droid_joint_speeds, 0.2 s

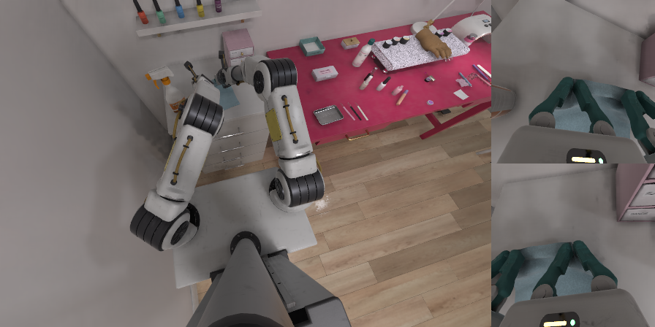R joints 1 56 13 76 -5 -2 -9, 701 -70 67, 75 21 -63, 27 -96 0, 2. L joints -43 62 -37 75 -9 7 54, 682 30 68, 76 12 -63, 15 -99 0, 2. Torso joints 559. Camera -1 -16 675, 35 -10 -93, -26 -96 0

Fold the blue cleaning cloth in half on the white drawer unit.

[0.15, -0.13, 0.14, 0.33, -0.08, -0.36, -0.03, 1.00, -0.41, 0.09, -0.46, 0.30, 0.11, -0.28, 0.26, 1.00, 0.000]
